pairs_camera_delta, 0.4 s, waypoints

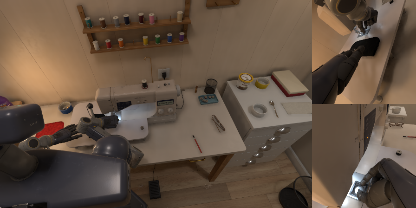R -276 96 1117, -6 7 100, 99 -13 7, 4, tips 14 33 124, 16 61 126, 6 44 74, -10 40 66, -21 39 59. L -491 224 1018, 9 51 85, -60 71 -36, 29, tips 56 -104 74, 27 -144 97, 4 -153 101, -18 -145 98, -40 -123 85. Base. Camera 1749, -4 -64 -77

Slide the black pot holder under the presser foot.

R: position x=+19 y=+2 z=-31 rotation rx=+6.1 ry=-3.8 rz=-1.3 grip=+1 thumb thumb_x=+1 thumb_y=+0 thumb_z=+1 index index_x=+0 index_y=+0 index_z=+0 middle middle_x=+0 middle_y=+0 middle_z=-1 ring ring_x=+0 ring_y=+0 ring_z=+0 little little_x=+0 little_y=+0 little_z=+0 | L: position x=+10 y=-8 z=+9 rotation rx=-0.1 ry=+1.2 rz=+1.4 grip=-1 thumb thumb_x=+0 thumb_y=+0 thumb_z=+0 index index_x=+0 index_y=+1 index_z=+1 middle middle_x=+0 middle_y=+0 middle_z=+0 ring ring_x=+0 ring_y=+0 ring_z=+0 little little_x=+0 little_y=+0 little_z=+0 | base forward=+0 left=+0 turn_left=+0.0
